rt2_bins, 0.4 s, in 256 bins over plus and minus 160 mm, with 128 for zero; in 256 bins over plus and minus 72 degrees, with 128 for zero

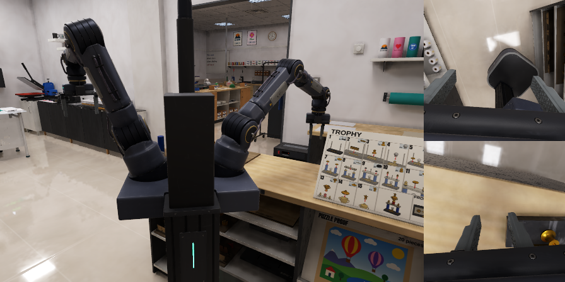R 336 -681 1022, -1 0 -100, -45 -90 0, 39. L 278 438 1184, 0 0 -100, 50 -86 0, 110. Base. Camera -881 30 1361, 96 -13 -27, -13 -99 0

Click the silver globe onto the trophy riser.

0 128 129 128 128 128 128 164 128 129 128 128 128 128 0 146 147 150
